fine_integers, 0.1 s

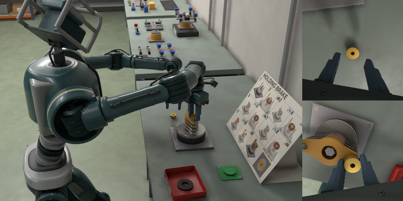R 526 -42 140, 1 0 -100, 31 -95 0, 28. L 528 196 65, 1 0 -100, -86 52 0, 47. Base. Camera -27 -1226 883, 27 85 -46, 95 -31 -1
52633,-4246,13979,31001,4906,169,2795,52789,19597,6509,-15410,27310,-31,4672,0,0,0

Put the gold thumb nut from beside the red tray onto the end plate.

52506,-4305,13789,31371,-2558,75,127,52782,19582,6532,-15409,27309,-31,4672,-7,-15,-1
